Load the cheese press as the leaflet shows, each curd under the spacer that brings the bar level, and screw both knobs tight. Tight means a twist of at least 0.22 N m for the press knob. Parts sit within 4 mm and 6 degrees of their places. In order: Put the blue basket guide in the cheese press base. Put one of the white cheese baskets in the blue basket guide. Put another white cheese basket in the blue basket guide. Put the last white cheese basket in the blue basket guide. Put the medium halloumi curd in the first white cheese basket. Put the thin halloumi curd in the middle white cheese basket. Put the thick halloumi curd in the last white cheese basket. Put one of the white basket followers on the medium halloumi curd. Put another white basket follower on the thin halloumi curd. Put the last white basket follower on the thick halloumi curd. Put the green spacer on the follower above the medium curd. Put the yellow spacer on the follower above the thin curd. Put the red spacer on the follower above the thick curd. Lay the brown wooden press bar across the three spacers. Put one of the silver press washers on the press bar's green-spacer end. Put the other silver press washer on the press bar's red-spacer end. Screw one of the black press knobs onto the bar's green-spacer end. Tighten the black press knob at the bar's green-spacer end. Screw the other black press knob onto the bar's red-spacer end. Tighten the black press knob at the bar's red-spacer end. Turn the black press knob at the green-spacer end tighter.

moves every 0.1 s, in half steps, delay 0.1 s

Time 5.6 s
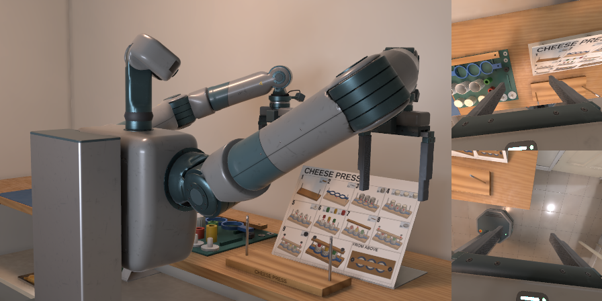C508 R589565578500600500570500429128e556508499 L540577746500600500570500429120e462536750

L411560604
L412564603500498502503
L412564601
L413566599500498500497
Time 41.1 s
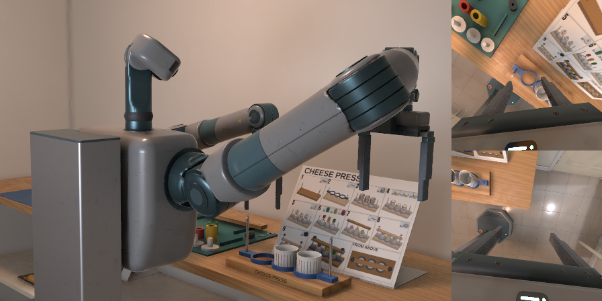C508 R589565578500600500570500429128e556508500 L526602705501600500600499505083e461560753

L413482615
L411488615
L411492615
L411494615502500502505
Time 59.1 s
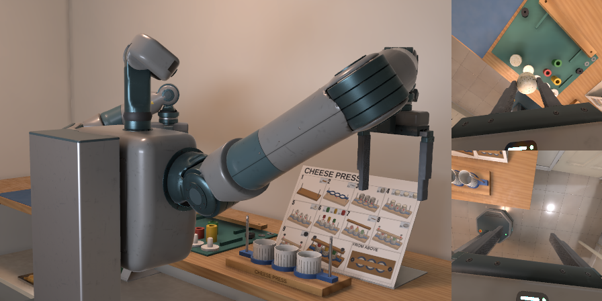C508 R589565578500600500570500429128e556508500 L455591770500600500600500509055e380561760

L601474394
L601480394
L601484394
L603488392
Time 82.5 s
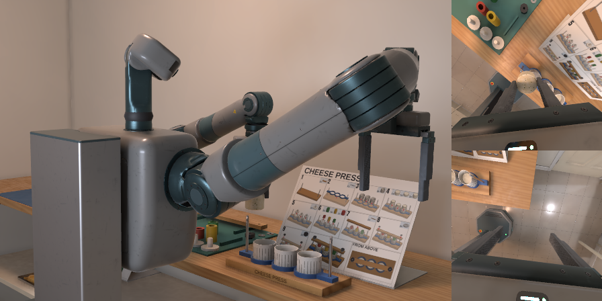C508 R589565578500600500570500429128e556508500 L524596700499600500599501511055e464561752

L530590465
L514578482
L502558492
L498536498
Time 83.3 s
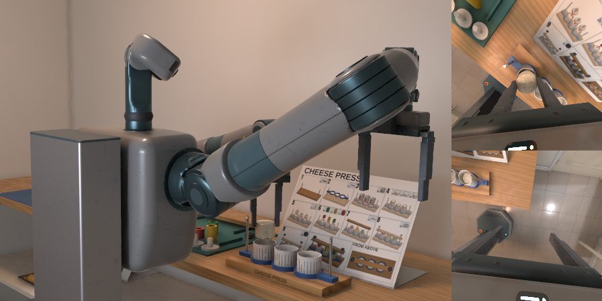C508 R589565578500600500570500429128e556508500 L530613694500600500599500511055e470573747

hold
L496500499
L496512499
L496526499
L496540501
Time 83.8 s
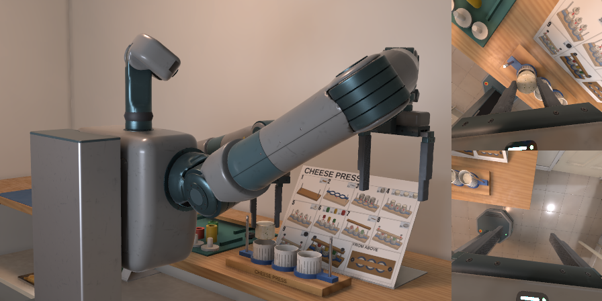C508 R589565578500600500570500429128e556508500 L530614694500600500599500511055e469573747

L498546502
L498546502
L496542499
L496528499
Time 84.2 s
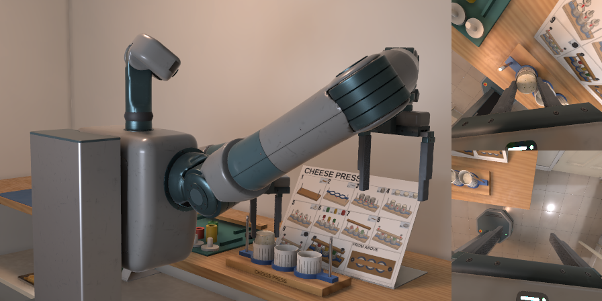C508 R589565578500600500570500429128e556508500 L530622694500600500599500511055e468578747

hold
L498504500
hold
hold
L498500500500500500514
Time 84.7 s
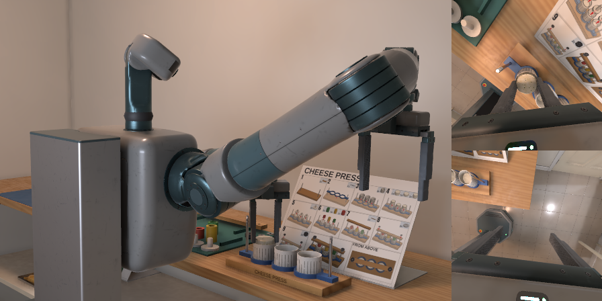C508 R589565578500600500570500429128e556508500 L530625694500600500599500511055e467580747

L498500500500500500512
hold
hold
L496486499
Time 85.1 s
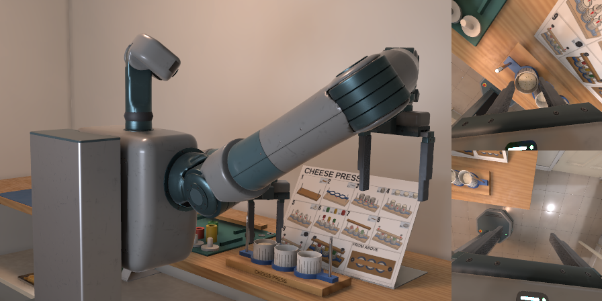C508 R589565578500600500570500429128e556508500 L530625694500600500599500511067e467580747

L496458501
L491426506500500500491
L483394515
L465384532500500500491
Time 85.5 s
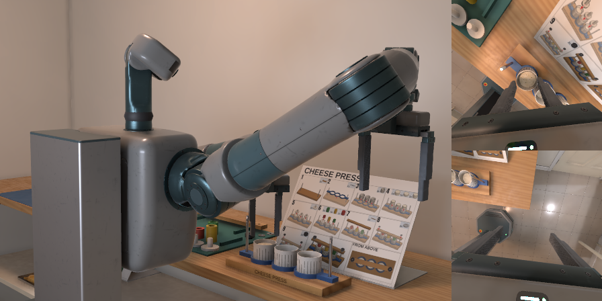C508 R589565578500600500570500429128e556508500 L529618695500600500599500511058e468577748

L442396554
L419428575500500500492
L404472591
L399510598
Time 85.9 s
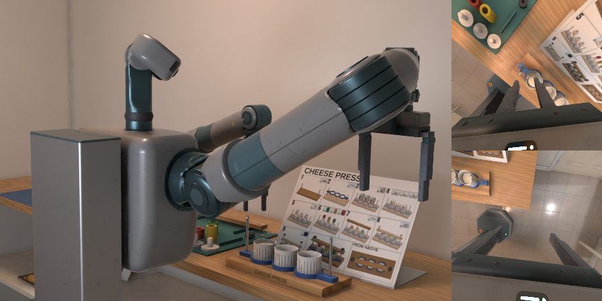C508 R589565578500600500570500429128e556508500 L520603703501600500599499511041e461567753

L399540596
L402558592
L404570589
L407576585500500500503
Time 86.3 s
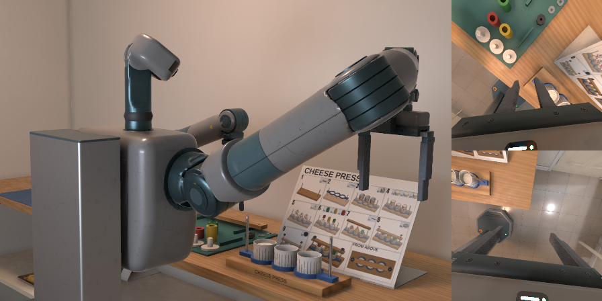C508 R589565578500600500570500429128e556508500 L505609719500600499599500511041e440571761

L414576581
L427572569500498500496
L447564548
L468550528
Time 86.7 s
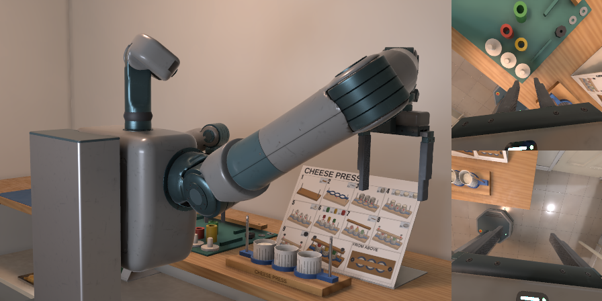C508 R589565578500600500570500429128e556508499 L492621732501600499599499511040e418578763

L485532511502500500500
L493518503
hold
L498502500
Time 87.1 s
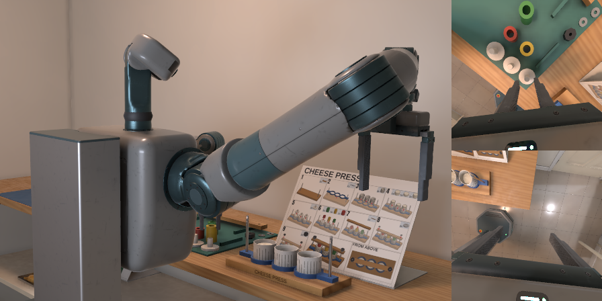C508 R589565578500600500570500429128e556508500 L489627735500600500599500511040e412581763

hold
hold
L498510500
L500534500
L500554500
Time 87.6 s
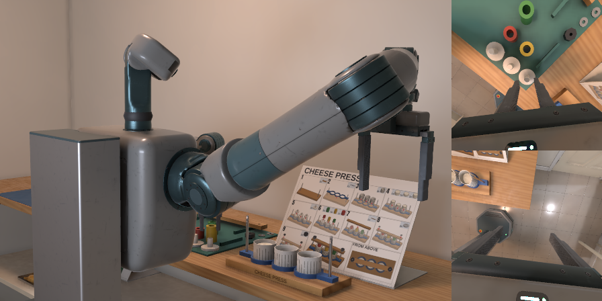C508 R589565578500600500570500429128e556508500 L489628735500600500599500511040e412581763

L498558500
L498546500
L498530500
L498514500500500500469
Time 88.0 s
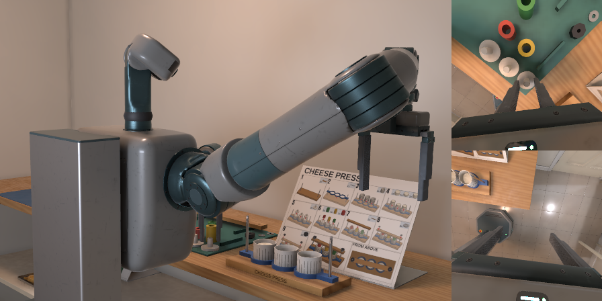C508 R589565578500600500570500429128e556508500 L489637735500600500599500511040e411585762

hold
hold
L498500500
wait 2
L498488500
L498466500
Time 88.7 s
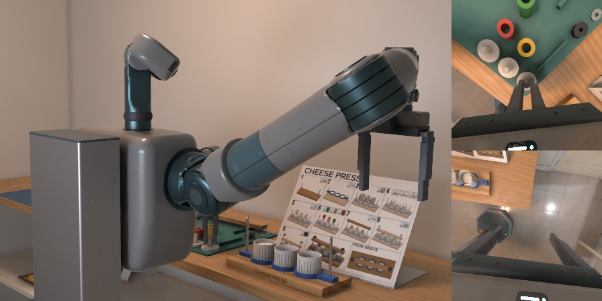C508 R589565578500600500570500429128e556508500 L489638735500600500599500511017e410586761

L500432498
L506398491
L516378481
L529370467
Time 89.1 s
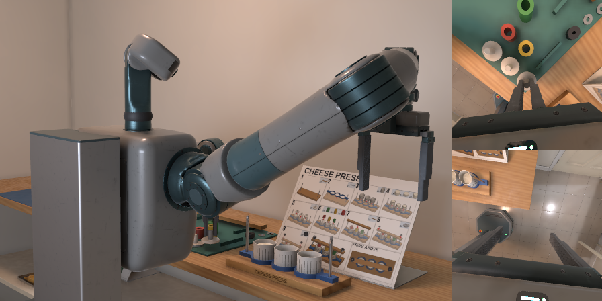C508 R589565578500600500570500429128e556508500 L490630735500600500599500511017e412582762

L544376454
L562388437
L575406423
L585424411
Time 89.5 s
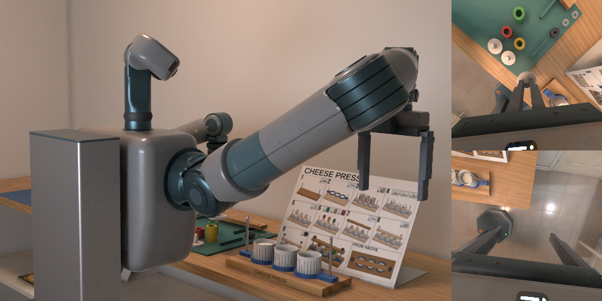C508 R589565578500600500570500429128e556508500 L496609728500600500599500511017e426572763

L591442404
L596460401
L598474399
L600486398
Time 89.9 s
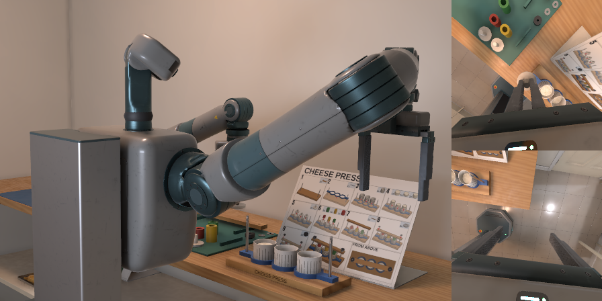C508 R589565578500600500570500429128e556508500 L511599713499600500599501511017e448565758

L601498396
L603506396
L601514396
L600520398
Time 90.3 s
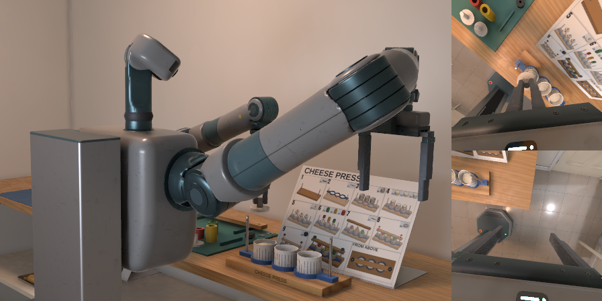C508 R589565578500600500570500429128e556508500 L528598696499600500599501511017e470563748

L600528398
L598534399
L593544405
L585552413
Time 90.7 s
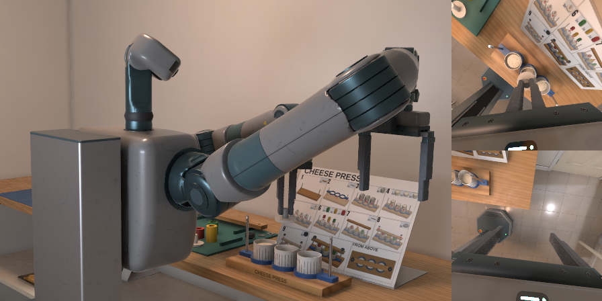C508 R589565578500600500570500429128e556508500 L545602679499600500599501511017e487563734

L567560432
L541560457
L518552479
L503536495
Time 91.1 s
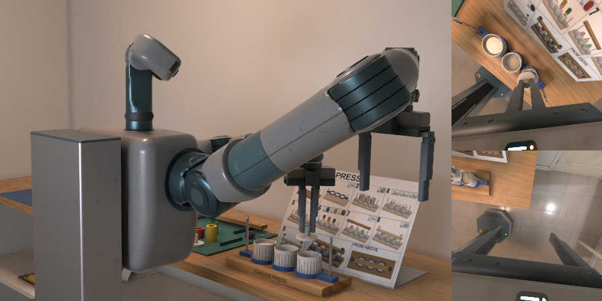C508 R589565578500600500570500429128e556508500 L557611667499600500599501511017e497566723

L498520500
hold
hold
hold
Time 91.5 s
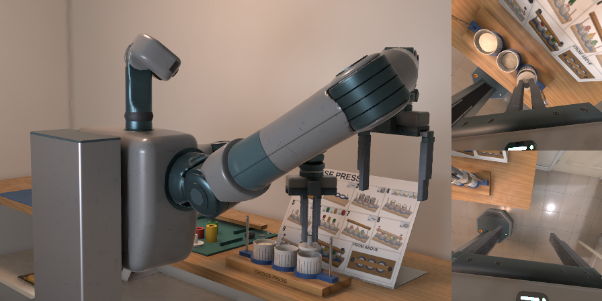C508 R589565578500600500570500429128e556508500 L558616666500600500599500511017e497569722

hold
hold
hold
L498508500
L498520500
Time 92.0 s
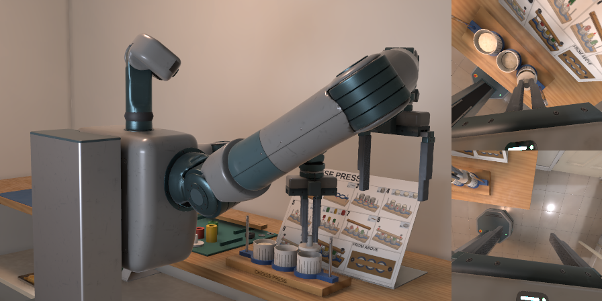C508 R589565578500600500570500429128e556508500 L558616666500600500599500511017e497569722

L498532500
L498538500
L496536499
L496530499
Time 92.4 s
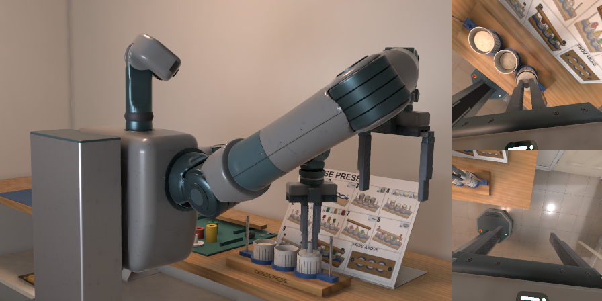C508 R589565578500600500570500429128e556508500 L558621666500600500599500511017e497572722

L498520500
hold
hold
hold
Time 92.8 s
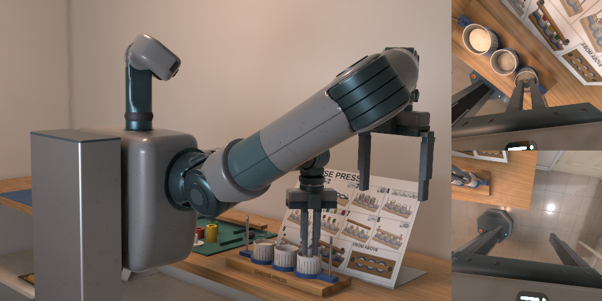C508 R589565578500600500570500429128e556508500 L558625666500600500599500511017e497574722

hold
L496498501500500500514
L496498501500500500509
hold
hold
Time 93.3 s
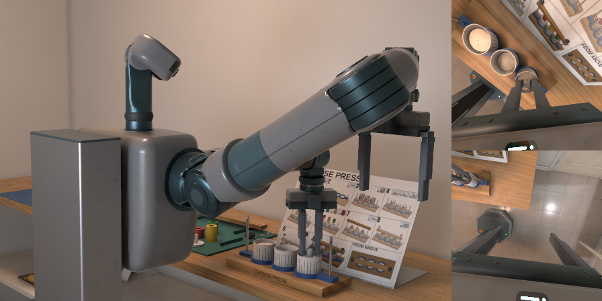C508 R589565578500600500570500429128e556508500 L558625666500600500599500511026e497574722

L496488499
L496466499
L488440508
L470422527500500498505
L445416550
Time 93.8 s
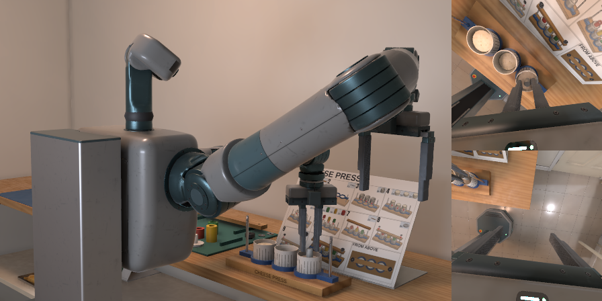C508 R589565578500600500570500429128e556508500 L558621666500600500599500511026e497572723

L425426570500500500500
L410440584
L402456590
L399466594500500502505
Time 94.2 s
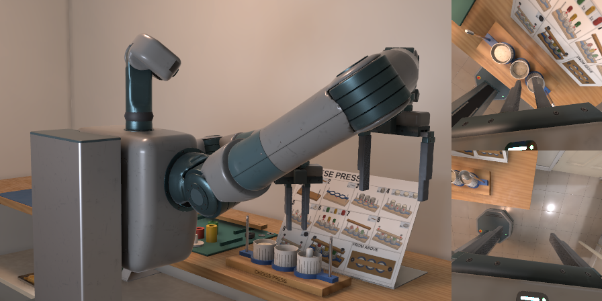C508 R589565578500600500570500429128e556508500 L548609676501600500599499511031e489566733

L397474595
L397480595500500502503
L395486597
L395490597
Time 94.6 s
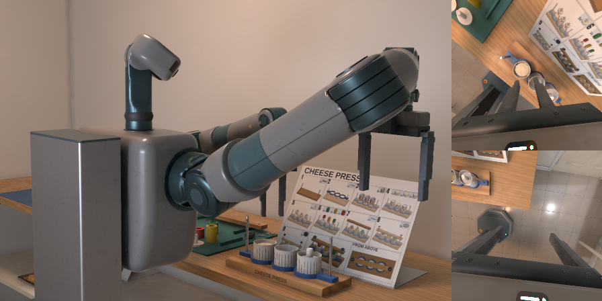C508 R589565578500600500570500429128e556508500 L532604691501600500599499511039e473564746

L395494597
L395500597
L395504595
L397508595502500502505
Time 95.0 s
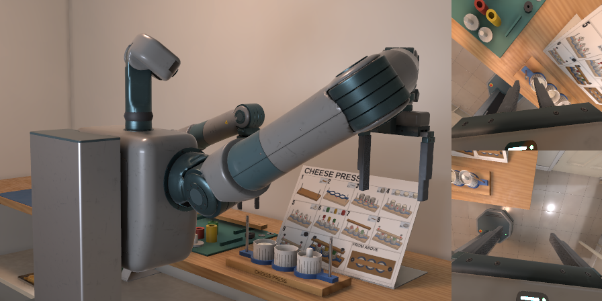C508 R589565578500600500570500429128e556508500 L516603707501600499599499511039e453565757

L397514595
L397518595500500500497
L397528593
L400536592
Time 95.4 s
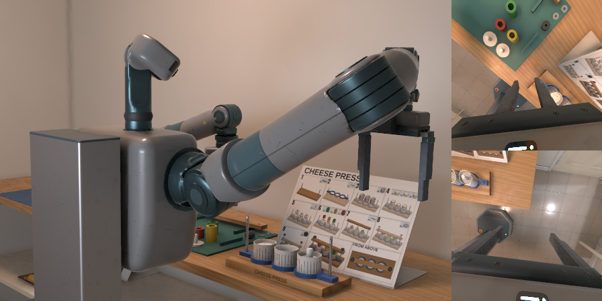C508 R589565578500600500570500429128e556508499 L500605723501600500599500511041e430568763

L402548588
L412560582
L427574567
L447578548
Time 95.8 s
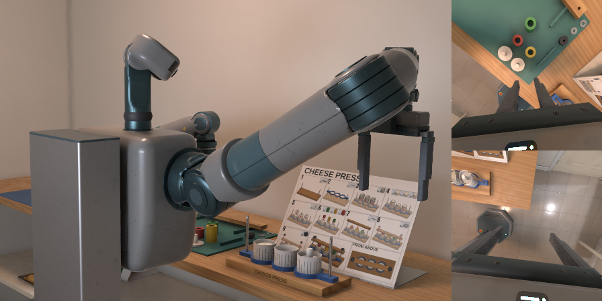C508 R589565578500600500570500429128e556508500 L484612738501600499599499511041e407572764

L468572528
L483556513
L493534505
L496518501
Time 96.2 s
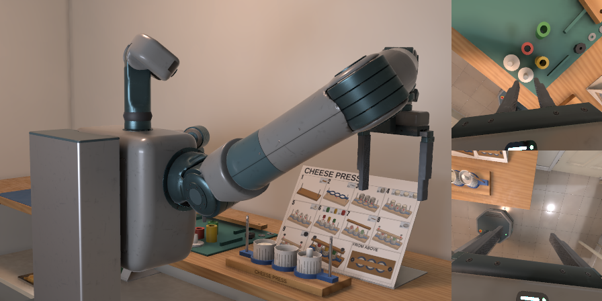C508 R589565578500600500570500429128e556508500 L478625745501600499599500511041e397577762

hold
hold
hold
hold
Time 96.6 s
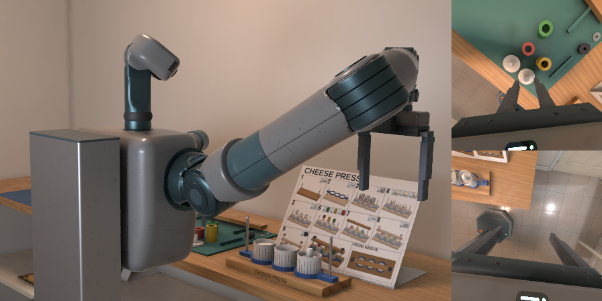C508 R589565578500600500570500429128e556508500 L477627745501600499599500511041e396578762

L498510500
L498534500
L496554499
L496560499
L496548499502498500500
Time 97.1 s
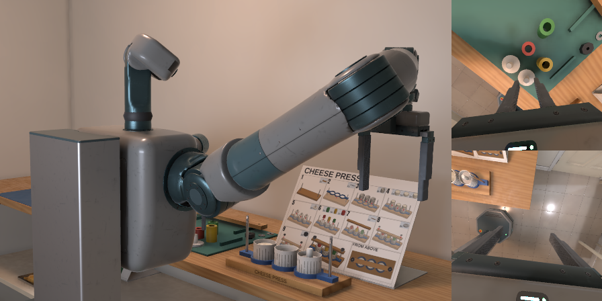C508 R589565578500600500570500429128e556508500 L477631745500600499599500511041e395580762

L498530500
L498514500502500500469
L498504500500500500500
L498500500
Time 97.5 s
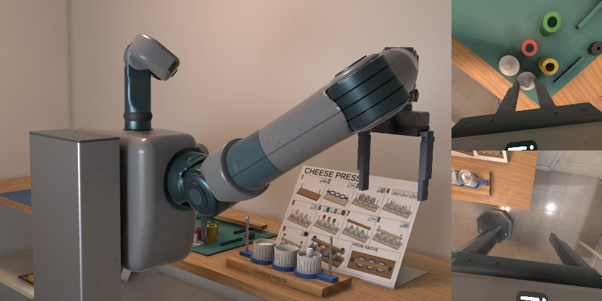C508 R589565578500600500570500429128e556508500 L477638745500600500599500512041e395583761

hold
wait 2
L498488500
L498464500
L503434495
